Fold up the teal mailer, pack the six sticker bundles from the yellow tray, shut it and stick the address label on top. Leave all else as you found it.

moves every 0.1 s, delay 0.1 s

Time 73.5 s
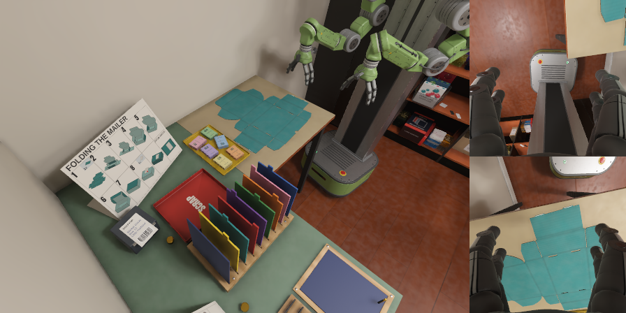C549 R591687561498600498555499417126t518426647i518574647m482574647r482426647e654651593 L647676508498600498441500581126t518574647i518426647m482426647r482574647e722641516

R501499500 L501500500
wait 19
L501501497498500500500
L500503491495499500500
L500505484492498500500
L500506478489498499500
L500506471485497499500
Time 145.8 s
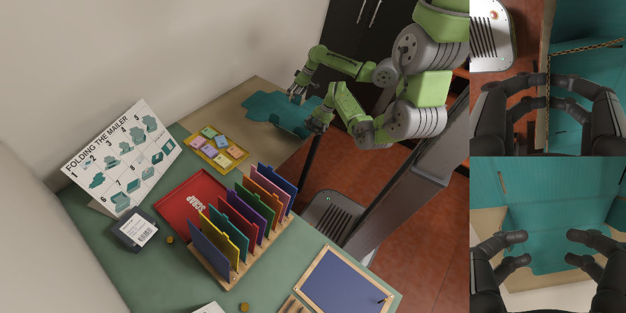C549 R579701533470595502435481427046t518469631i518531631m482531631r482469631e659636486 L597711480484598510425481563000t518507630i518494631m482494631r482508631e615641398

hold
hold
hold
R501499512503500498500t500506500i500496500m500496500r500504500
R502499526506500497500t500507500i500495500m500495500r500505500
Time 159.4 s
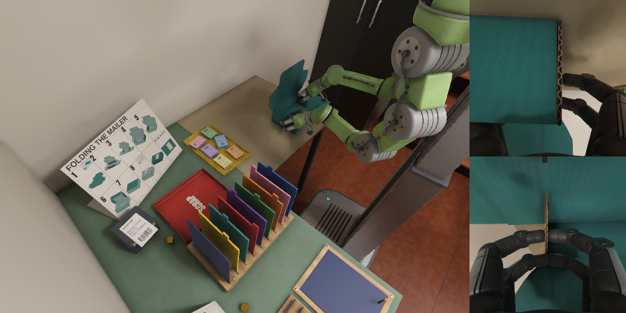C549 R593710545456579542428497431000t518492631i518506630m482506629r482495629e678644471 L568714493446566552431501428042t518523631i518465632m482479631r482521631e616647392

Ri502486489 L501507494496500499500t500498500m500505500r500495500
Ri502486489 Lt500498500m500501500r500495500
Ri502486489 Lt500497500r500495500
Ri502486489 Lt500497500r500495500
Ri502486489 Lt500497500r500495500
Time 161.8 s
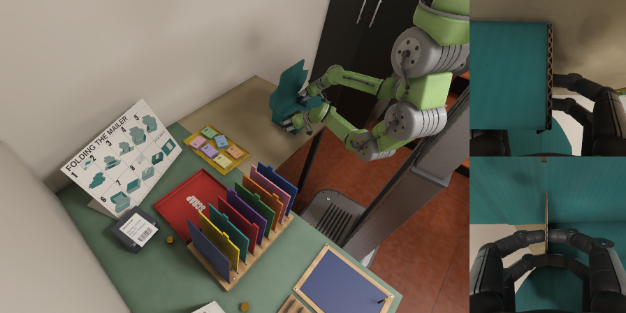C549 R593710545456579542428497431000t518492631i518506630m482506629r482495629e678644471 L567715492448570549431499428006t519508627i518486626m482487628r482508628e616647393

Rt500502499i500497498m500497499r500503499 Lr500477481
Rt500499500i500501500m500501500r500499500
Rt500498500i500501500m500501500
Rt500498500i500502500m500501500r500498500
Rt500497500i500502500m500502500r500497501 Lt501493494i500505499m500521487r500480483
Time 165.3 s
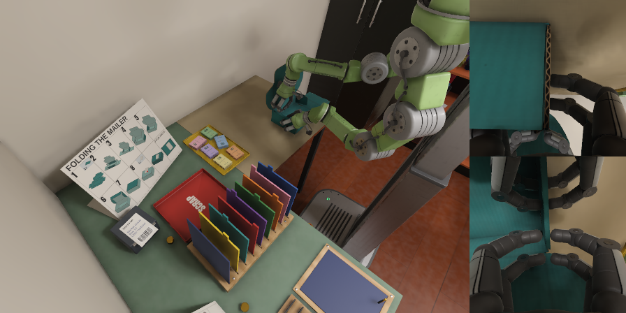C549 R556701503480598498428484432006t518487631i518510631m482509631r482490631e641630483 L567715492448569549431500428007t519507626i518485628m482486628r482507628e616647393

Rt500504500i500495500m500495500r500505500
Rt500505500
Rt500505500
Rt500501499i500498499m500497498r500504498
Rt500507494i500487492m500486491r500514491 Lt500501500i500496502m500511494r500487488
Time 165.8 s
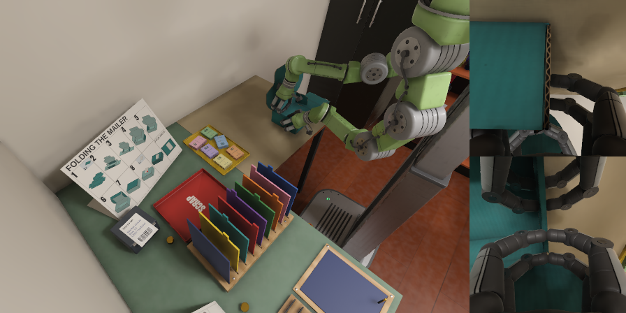C549 R556702503479598498428483432000t518493632i518506631m482506632r482493632e641630483 L567715492448569549431500428007t519507626i518485628m482486628r482507628e616647393

Rt500514489i500478483m500477482r500523482 Lt500503501i500492503m500508496r500490490
Rt501519485i500472475m500471474r500529474 Lt500504502i501490503m500506497r500492492
Lt500503501i500497499m500504499r500497498
Rt500518486i500473476m500472475 Li500500498r500497499
hold
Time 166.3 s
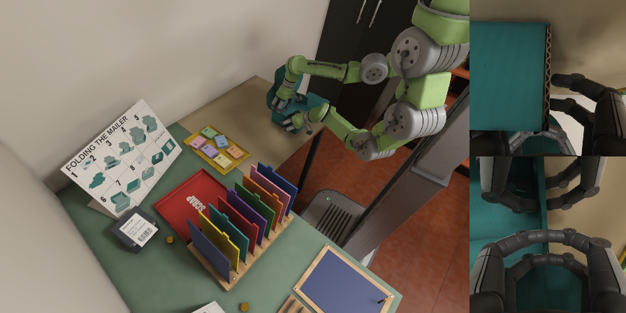C549 R556702503479598498428483432000t519494630i518503630m482505630r482495631e641630483 L567715492448569549431500428018t519511628i518477630m482486627r482508627e616647393

hold
Lt500501500i500499500r500497498
R501500500 Lm500503499r500497499
R502505501500499500500 Li500498501r500498499
R502511502499498500500 Lt500501501m500502499
R502514502
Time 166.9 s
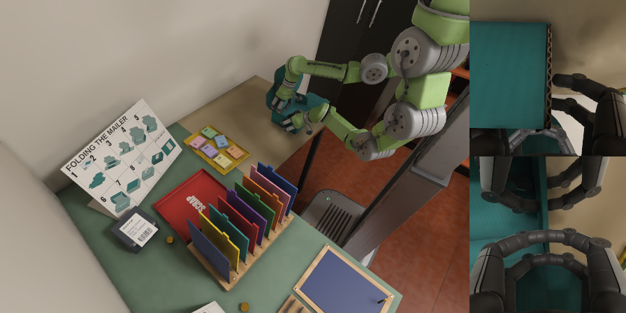C549 R556703504480598498429483432000t518494630i518503630m482505630r482495631e641630483 L567715492448569550431500428019t519512628i518477629m482486628r482509628e616647393

R502513501500499500500
R503513501i500473477 Lt500496500i500503499m500506499r500494498
R505518501
R506522502i500473478
R507526503t500517488i500472479 Lm500506497
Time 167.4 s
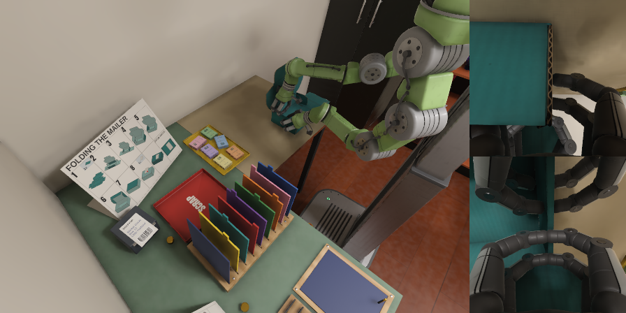C549 R556706504479598496430482431000t518495628i518505628m482505630r482495631e640631484 L568715492448569550431500428016t519510628i518478629m482486630r482509629e616647393

Rt500516490i500472481 Lr500494497
R507525502m500472476 Lm500507497
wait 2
Lm500504498r500497498
Lm500501500r500499500
Lt500501500i500499500m500499500r500501500
Lt500502500i500498500m500498500r500502500
Lt500503500i500497500m500498499r500502499
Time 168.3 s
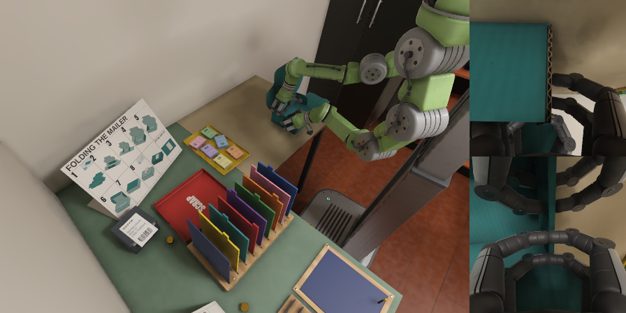C549 R556707505478598496430481431000t518496627i518506627m482505630r482495630e639631485 L568714492447569550431500427016t519510629i518479629m482484631r482510631e616647393

Lt500503500i500496500m500497499r500503499
Lt500503500i500496500
Lm500499500r500502500
Li500498500
hold
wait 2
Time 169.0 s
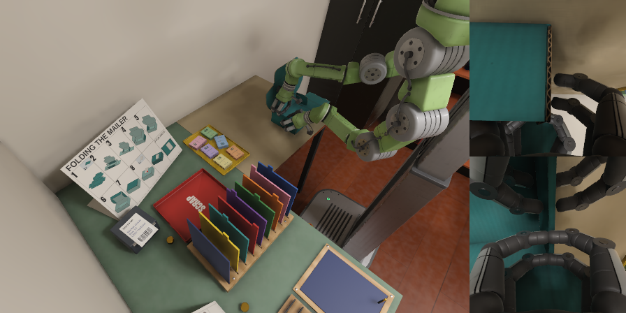C549 R556707505478598496430481431000t518496627i518506627m482505630r482495630e639631485 L568714492448569550431500427025t519514629i518474629m482482630r482513630e616647393

R506522501
R505515500
R503507499
R502496498 Li500501500
R502485498i500472480
R501473498t501517487i500473478
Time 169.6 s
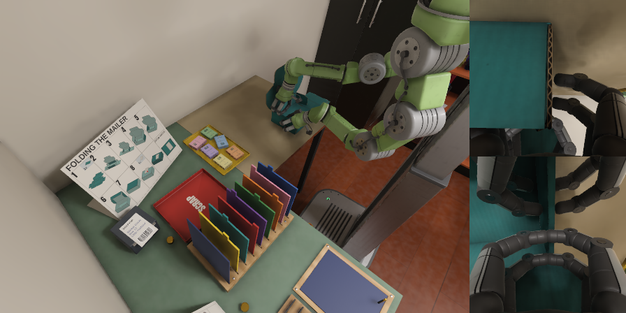C549 R556705505481598496430483431000t518495629i518504629m482505630r482495630e640631484 L567715493448570549431500428025t519514629i518474629m482482630r482513630e616647393

R502473498i500473477e503497498
R502485498t500517486e501499499 Lt500502501i500500501r500504501
Re499499500 Lr500505501
hold
Li500501500
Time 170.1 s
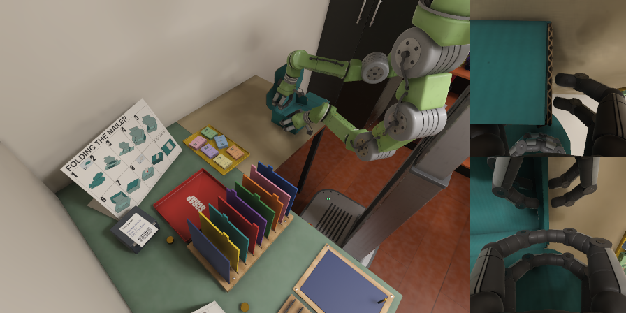C549 R557697504480598497430483431000t518495629i518504630m482505630r482495630e641629483 L567715492448569550431500428026t519516630i518474630m482482630r482517631e616647393

hold
hold
L501500499
Lm500502499r500498499
Lt500498499i500505499m500505498r500494497
Lt500499500i500503500m500503499r500496498
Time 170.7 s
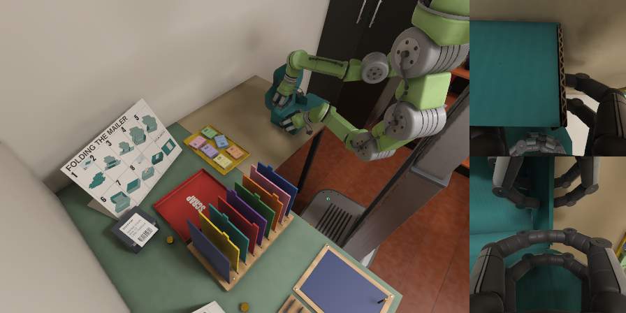C549 R557697504480598497430483431000t518495629i518504630m482505630r482495630e641629483 L567715492448569550431500428027t519517630i518474630m482482630r482518631e616647393

L501500499
hold
Lt500498499i500504499m500503499r500496498
Lt500493496i500512495m500510495r500488494
Lt500487493i500521489m500518489r500480488
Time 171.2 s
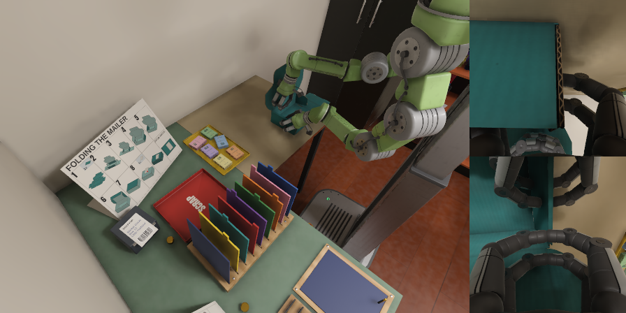C549 R556697504480598497430483431000t518495629i518504630m482505630r482495630e641629483 L567715492448569550431500428023t519515630i518476630m482486629r482515629e616647392

Lt500484490i500524486m500524483r500475483
Lt500488493i500516491r500478485
Li500514493m500524483
hold
Lm500524482
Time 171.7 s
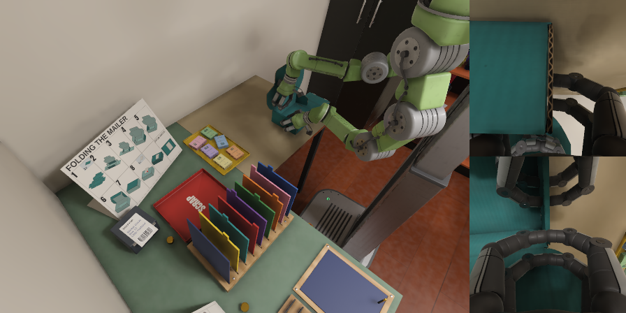C549 R556697504480598497430483431000t518495629i518504630m482505630r482495630e641629483 L567715492448569549431499428006t519509627i518487626m482488628r482509627e616647392

Li500514492r500479484
Lt499490493i500512493m500522484r500481486
Lt499493495i500508496m500518487r500484489
Lt500495497i500505498m500515490r500487492
Lt500499499i500499501m500510494r500492496
Lt500501500i500496502m500508495r500495497
Lt500500499i500497501m500510493r500494496
Lt500501500i500497501m500508494r500496497
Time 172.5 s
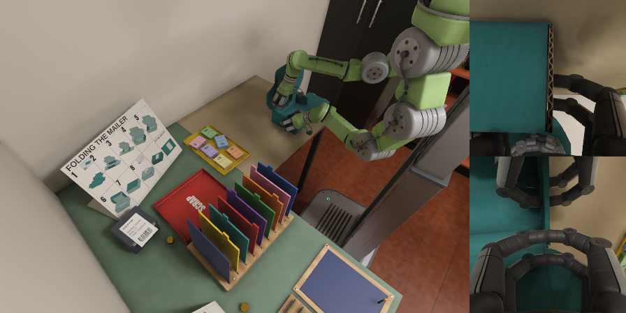C549 R557697504480598497430483431000t518495629i518504630m482505630r482495630e641629483 L567715492448569549431499428009t518510628i518485628m482488628r482510628e616647393

R501500499 Lt500499500i499500500m500509494r500494497
R500508498 Lt500495497i500508496m500515489r500488493
R499516496 Lt500493496i500510495m500517488r500486492
R500517496501500500500 Li500507497
R501516498 Li500505498
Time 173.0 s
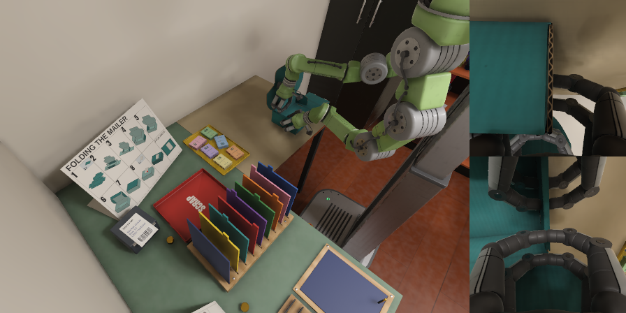C549 R556702503480598497430484431000t518495629i518504630m482505630r482495630e641631483 L567715492448569549431500428006t518509627i518488626m482488628r482510627e616647393

R501514500
R501513501 Lm500518487
R503514501 Li500506497m500519486r500485490
R505518502 Lt500492495i500509495m500521483r500482488
R505523503t500517488i500473479 Lt500490493i500512493m500523480r500480485
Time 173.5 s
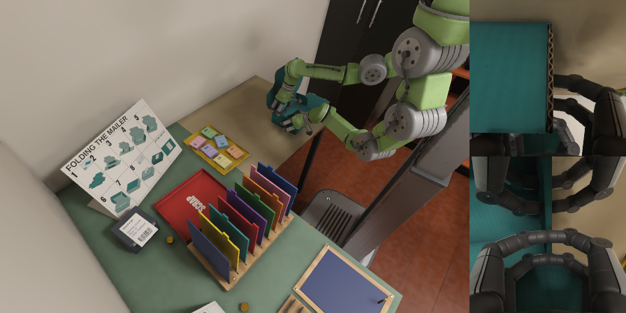C549 R556706503479598497430483431000t518495628i518505628m482505630r482495630e640631484 L567715492448569549431499428006t518509627i518488627m482488628r482510628e616647393

R506526503 Li500513492m500524479r500479484
R506526503t500516491 Lt501490492
Ri500472482r500528476 Lm500525478
Rt500515491
hold
Ri500471482 Lt499490493
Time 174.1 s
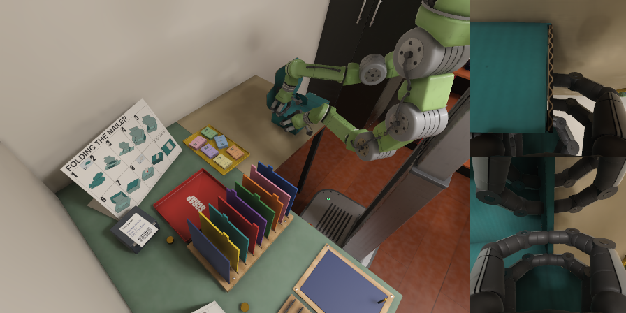C549 R556707504479598497430482431000t518496626i518506626m482505630r482495630e639632484 L567715492448570549431499427005t519509627i518488627m482488628r482509628e616647394

hold
Lt499492495i500511494m500521483r500482488
Lt500497498i500504498m500509494r500493496
Lt500501500i500499500m500500501r500500501
Lm500499500r500501500
Lt500502500i500498500m500498500r500502500
Lt500502500i500498500m500498499r500502499
Lt500504500i500496500m500497499r500503499
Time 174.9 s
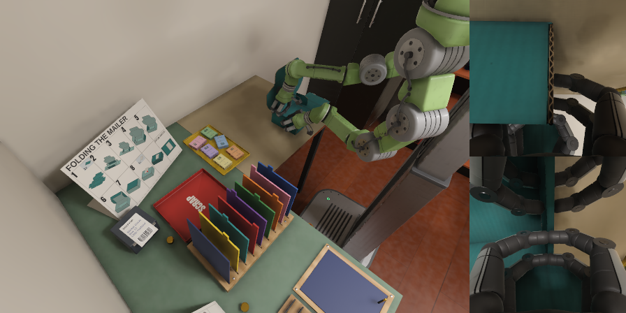C549 R556707504479598497430482431000t518496626i518506626m482505630r482495630e639632484 L568714492447569550431500427009t518511628i518486628m482487629r482511629e616647393

Lt501503499
Li500497499m500499500
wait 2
Li500499500
R506524502
R504518500
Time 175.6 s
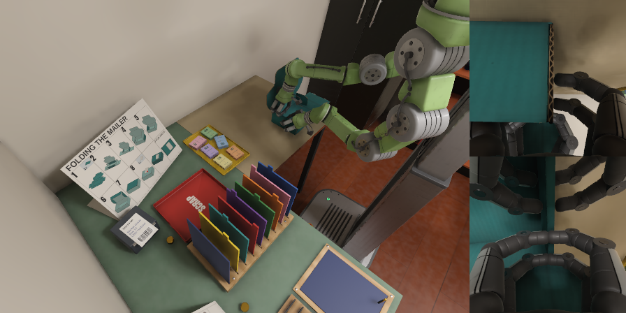C549 R556707504479598497430482431000t518496626i518506626m482505630r482495630e639632484 L568714492448569550431500428017t520514627i518482627m482484629r482514628e616647393

R503510499
R502500498
R501490497 Li500501500
R500478497t500517488i500473479 Li500501501
R501469498t500517486i500473477 Lt500501501m500499500r500502500
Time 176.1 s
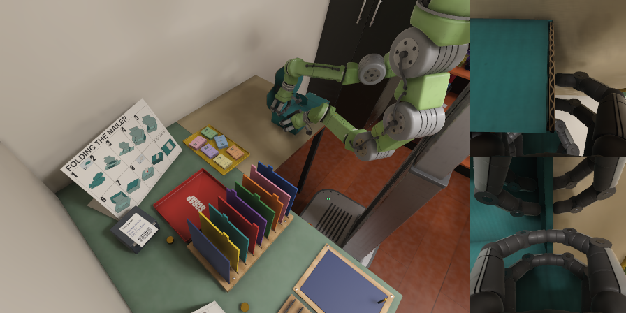C549 R556704504480598497430484431000t518494629i518504630m482505630r482495630e640631484 L567715492448570549431500428017t520514627i518482627m482484629r482514628e616647393

R503479498 Lt499502502i500501502m500498501r500503501
Lt499503503i500500502m500498502r500503502
R500499500 Lt499503502r500503502
hold
hold
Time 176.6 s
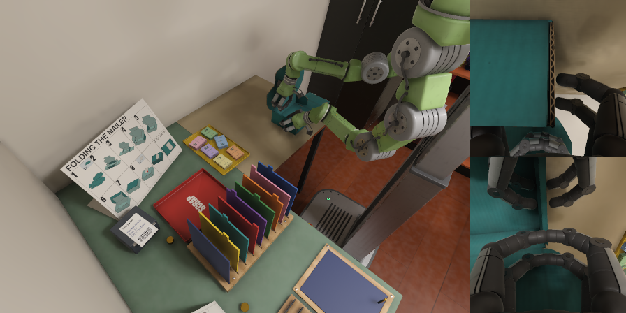C549 R556697503480598497430484431000t518494629i518504630m482505630r482495630e641629483 L567715492448569550431500428020t518518630i518482630m482482630r482517630e616647392

hold
Rt501516487i500476479m500474478r500526478 Lt500494501i500504501m500505500r500496501
Rt501505494i500489490m500488489r500513489
Rt500491501i500508499m500507498r500494498 Li500504500m500505500r500495500
Rt500486501i500516501m500515500r500485500 Lt500497500i500505500m500505500r500495500
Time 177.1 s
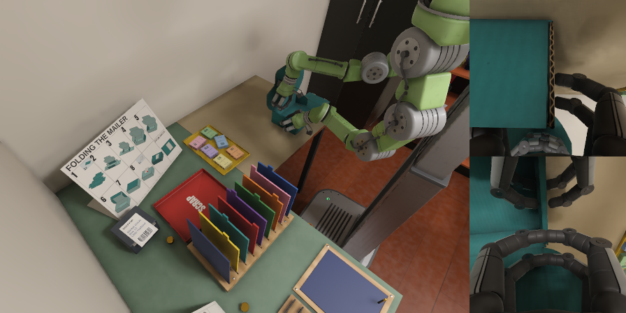C549 R556697503480598497430484431000t519493629i518503629m482505629r482495630e641629483 L567715492448569550431500428012t518513631i518485631m482486631r482515631e616647392

Rt500488502m500514502 Lt500497500i500505500m500505500r500495500
Ri500511502 Lt500497500i500505500m500505500r500495500
Lt500499498i500504498m500504498r500496498
Lt500493494i500513491m500513491r500487491
Lt500487489i500521484m500521483r500478483
Lt500485489i500523483m500523482r500476482
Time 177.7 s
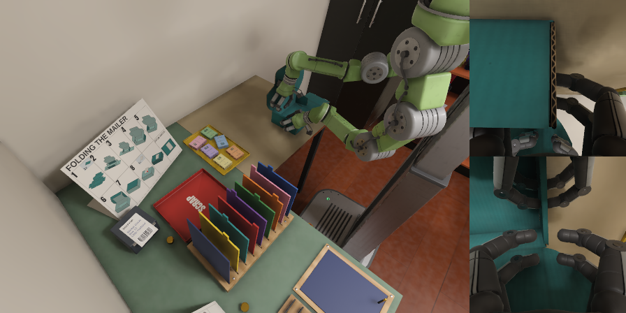C549 R556697503480598497430484431024t519480631i518520630m482519630r482480630e641629483 L567715492448569550431500428005t518511630i518489630m482490630r482511631e616647392

R506499503 Lt500486490i500522484m500523483
R518497511502500502500
R527495518503500503500 L497499497
R528492520504500503500 L488499492
R526493517504500503500 L479499488500499500500
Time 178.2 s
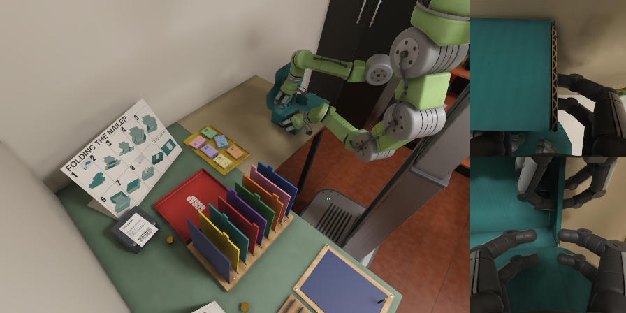C549 R562696508478597499430484430024t519480631i518520630m482520630r482480630e648631483 L567715492448569550431500428005t518510629i518490630m482490630r482511630e616647392

R525496512501499501500 L473500486
R526500505498498498500 L471500485500499501500
R528504498495498496500 L471500485
R529507493493498494500 L472499485500498500500
R530507492493497494500 L473499483
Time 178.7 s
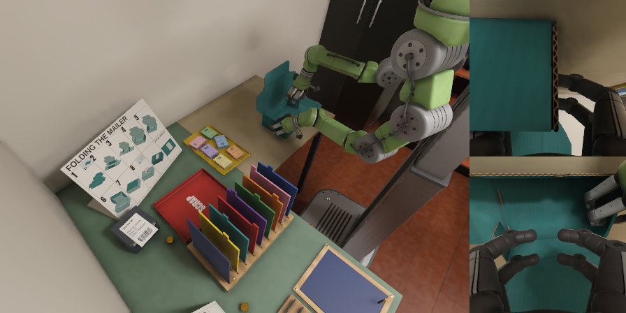C549 R578695512479598497432483429025t519480631i518520630m482520630r482480630e660633481 L551715484447569549432500427005t518510630i518490630m482490630r482511630e617646392

R530507493493497494500 L473499483
R529507494492497493500 L472499484500499501500
R530508494492497493500 L472499485500498501500
R532509495492497494500e509503498 L474499486e498499504
R529516497e505502499 L481500489e497502504
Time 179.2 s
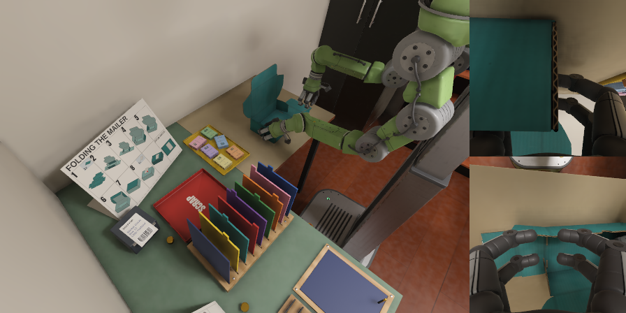C549 R595699508490598482434480428025t519480631i518520630m482520630r482480630e666633480 L535715475446569548434500425005t518510630i518490630m482490630r482511630e616646394

R521531498502501503500 L492500494
R513540499506502508500 L499499498
R506538499508503509500
R501528500507502508500
R499514500
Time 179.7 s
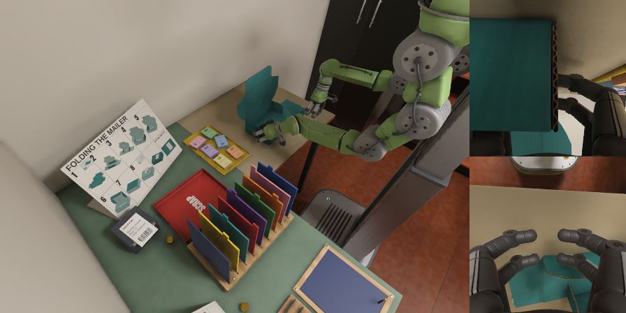C549 R603715508483598486434478428025t519480631i518520630m482520630r482480630e674638474 L532715473446569548434500425005t518510630i518490630m482490630r482511630e616646394

R499503500502501502500
hold
hold
R501499512500501500500
R499500524500502500500
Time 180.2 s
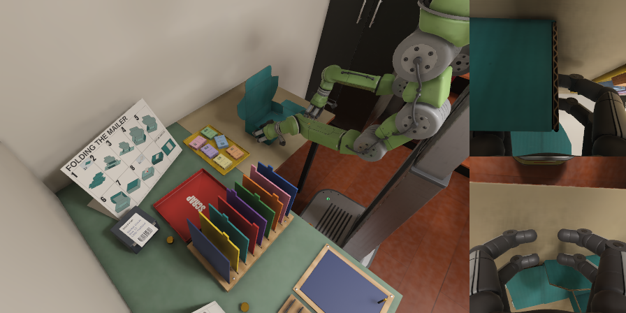C549 R602718508479597490434478428025t519480631i518520630m482520630r482480630e676639473 L532715473446569548434500425005t518510630i518490630m482490630r482511630e616646395

R491500528501502500500
R482499526
R473498520
R467498512
R465499503
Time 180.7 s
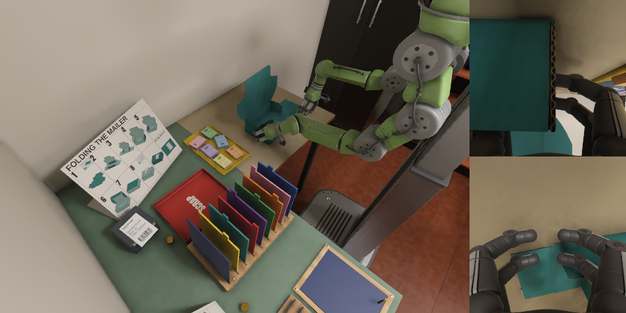C549 R595719521479597490433478429025t519480631i518520630m482520631r482480630e665639482 L532715474446569547434500425005t518510630i518490630m482490630r482511630e616646395

R464499496500500500500
R465499491498500498500
R468499487497500497500
R476499480498499497500
R486499475499499498500e490501495 Le500499500
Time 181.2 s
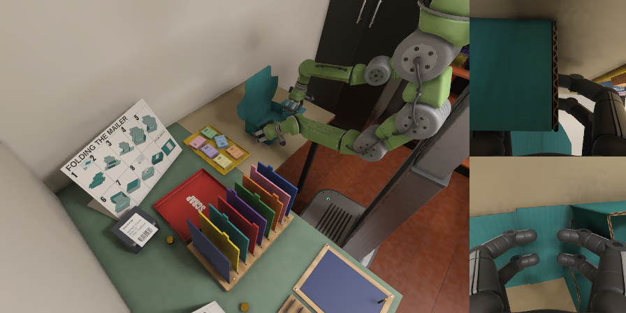C549 R576719519482598488432478430024t519480631i518520630m482520630r482480630e649635489 L532715473446569547434500425005t518510630i518490630m482490630r482511630e616646394

R496499477499500499500
R503499482
R503499495
R502500508500500501500 L500499500500499500500
R509500524502500502500 Lt500487491m500524482r500476481
